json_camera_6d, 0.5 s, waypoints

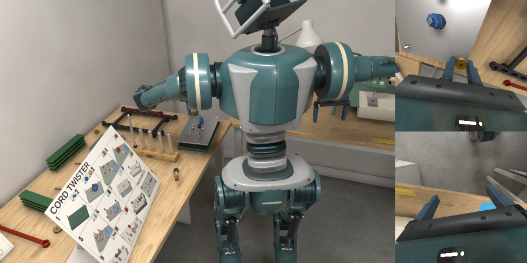R 561 -56 1391, 7 83 55, -100 8 2, 110. L -21 -92 1606, 8 83 55, -97 -5 22, 27. Base. Camera 869, -7 -83 -55
{"right": {"position": [0.561, -0.056, 1.391], "rotation": [0.028, 0.550, -0.835, -0.997, 0.076, 0.016], "gripper": 0.110}, "left": {"position": [-0.021, -0.092, 1.606], "rotation": [-0.210, 0.553, -0.806, -0.975, -0.054, 0.216], "gripper": 0.027}, "base": [0.000, 0.000, 0.000]}

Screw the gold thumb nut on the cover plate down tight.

{"right": {"position": [0.561, -0.056, 1.391], "rotation": [0.028, 0.550, -0.835, -0.997, 0.076, 0.016], "gripper": 0.110}, "left": {"position": [-0.021, -0.093, 1.606], "rotation": [-0.260, 0.549, -0.794, -0.963, -0.083, 0.258], "gripper": 0.020}, "base": [-0.001, 0.000, 0.000]}
